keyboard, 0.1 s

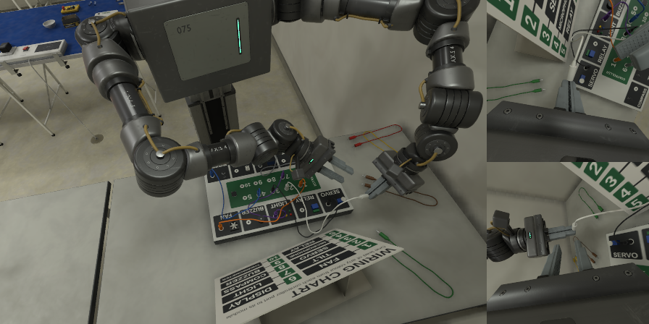R 236 601 364, 85 43 -32, -50 85 -19, 27. L 319 653 329, -39 91 -16, -36 0 93, 2. Base. Camera 831, -5 82 57, 100 6 0

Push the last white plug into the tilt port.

R> d5 f8 s4 i1 e2 l2 L> x2
